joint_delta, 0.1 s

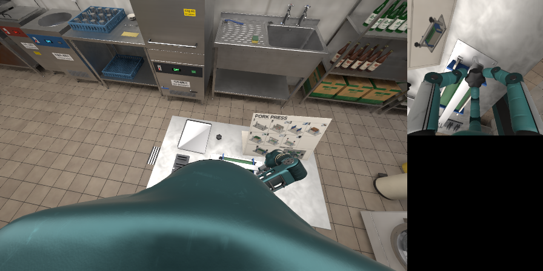R joints 55 11 105 32 -90 132, 349 -287 146, 0 0 -100, -100 1 0, 36, tips 0 -26 152, 22 13 152, -24 14 152. Torso joints 838. Base. Camera 94 11 865, 47 8 -88, 17 -99 0

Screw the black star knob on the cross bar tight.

R500500501500500501485t500507498i491495496m509495496 B500500500
